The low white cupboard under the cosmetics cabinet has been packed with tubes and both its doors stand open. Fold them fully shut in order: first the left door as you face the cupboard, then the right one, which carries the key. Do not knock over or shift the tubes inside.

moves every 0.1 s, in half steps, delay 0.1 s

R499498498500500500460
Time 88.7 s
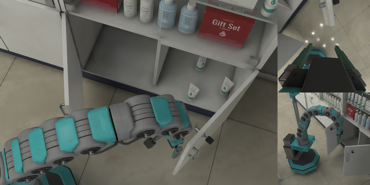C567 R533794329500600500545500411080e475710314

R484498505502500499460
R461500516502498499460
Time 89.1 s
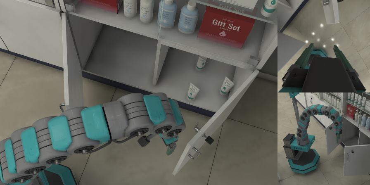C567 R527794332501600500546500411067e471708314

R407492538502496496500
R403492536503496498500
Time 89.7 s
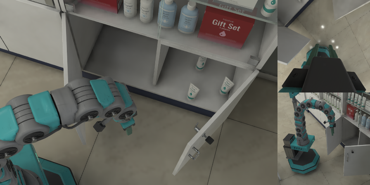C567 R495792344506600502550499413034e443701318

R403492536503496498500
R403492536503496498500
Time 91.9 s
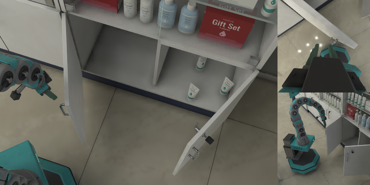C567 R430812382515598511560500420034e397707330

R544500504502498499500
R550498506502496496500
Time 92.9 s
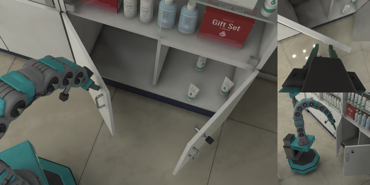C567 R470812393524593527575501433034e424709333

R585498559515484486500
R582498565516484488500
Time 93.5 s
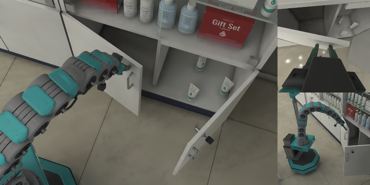C567 R496812414527585546586500450034e449716339

R542496573516486491500
R532498562514488492500
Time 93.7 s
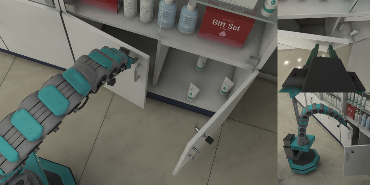C567 R502812423526581552589500455034e457721341

R525498555512490493500
R519494544511492496500
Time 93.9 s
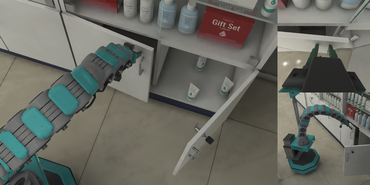C567 R506813429525578557591500459034e462724343

R511498535508494498500
R507500524505496497500
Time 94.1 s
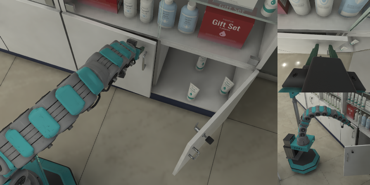C567 R508812434524576560592501462034e465727345

R505496516505496497500
R502494508
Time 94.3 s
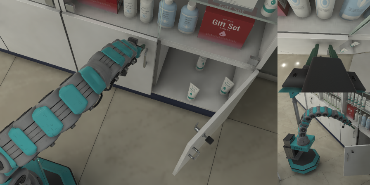C567 R508813436524575561593500463034e466729346

hold
hold
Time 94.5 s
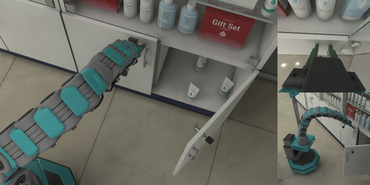C567 R509813436524575562593500464034e467730346

R507494477507506505500
R514492448513512511500
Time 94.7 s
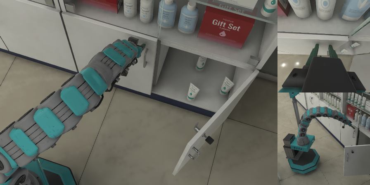C567 R509812436524575562593501464034e467730346

R520494419518516515500
R520498403520518518500
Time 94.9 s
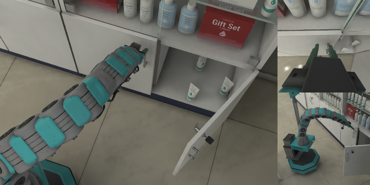C567 R511812429524572565591507459034e469730339

R523494396521518520500
R520498396522516522500
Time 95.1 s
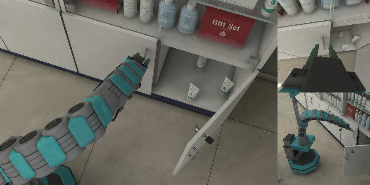C567 R513811418524568569587517453034e472731326

R523498396522518522500
R521498397521518520500
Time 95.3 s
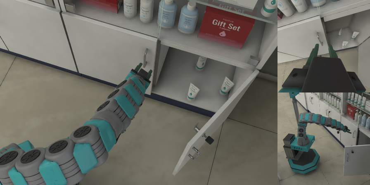C567 R516812406524563574581528449034e475735311

R524496398521518520500
R526498397522518522500
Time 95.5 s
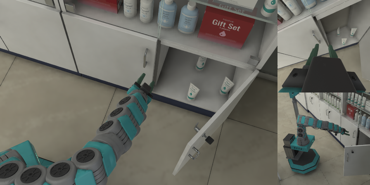C567 R518811395525559577575538446034e475739297

R526500394522518522500e490550388
R526502394520518523500e484542398
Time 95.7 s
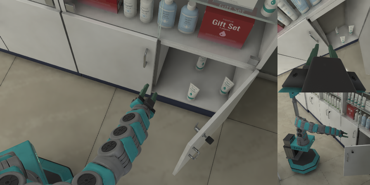C567 R521811383527554580568549445034e475746283

R529502395520518523500e482540406
R532502396521518520500e481532416
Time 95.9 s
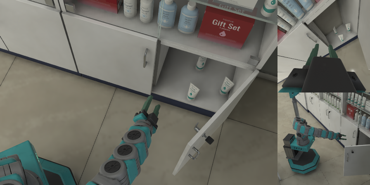C567 R524812372528549582559559444034e473751271

R533500397521518520500e482526425
R534500399522516522500e484518433
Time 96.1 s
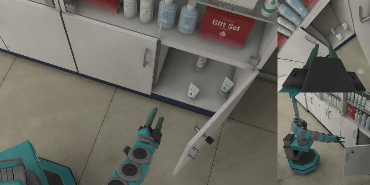C567 R528812360531544584550567446034e470755261

R538502399522518522500e489510442
R541502400522518522500e495510447
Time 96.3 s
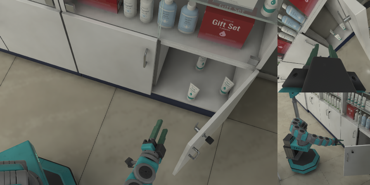C567 R531812349533540586541576449034e468757254

R549502402521518520500
R555502408521518520500
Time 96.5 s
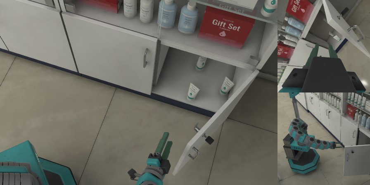C567 R536812338537535586531583453034e467759247

R567504417522520522500
R579506433522520522500
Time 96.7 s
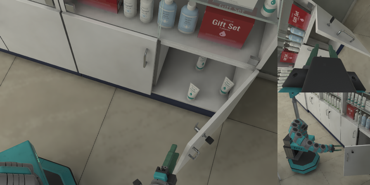C567 R543813328540531586521589459034e467761243

R591506473522520522500
R595504512523522519500
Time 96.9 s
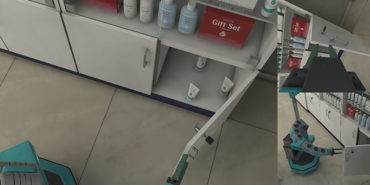C567 R553813321544527586510593465034e470763242

R575506533518518515500
R548502535513514511500
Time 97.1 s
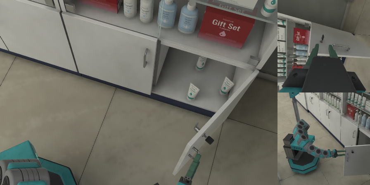C567 R563814324548523585501596473034e478766247

R521500525
Re522472510
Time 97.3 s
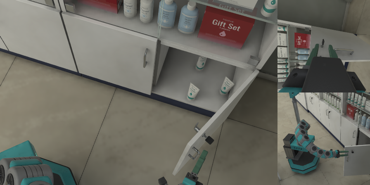C567 R567815327550522584497597477034e482767251

R499498503500502500500
hold
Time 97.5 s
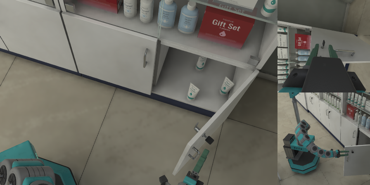C567 R567815327551522583496597477034e484765252

R500494500
hold
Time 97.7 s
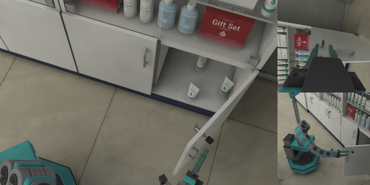C567 R567815328551522583496597477034e485764252

R498498501
R498496501
hold
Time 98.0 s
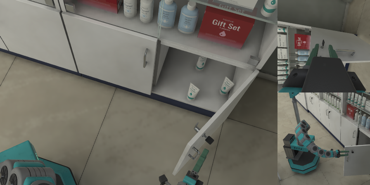C567 R567815328551522583496597477034e485764252

R497496499
hold
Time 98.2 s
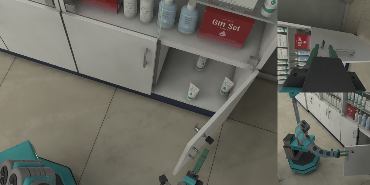C567 R567814328551522583496597477034e485763252

hold
hold
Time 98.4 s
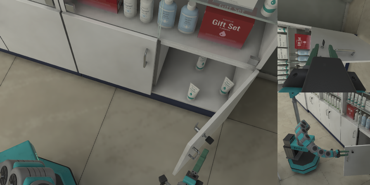C567 R567814327551522583496597477034e484763252

R485498514
R469498527
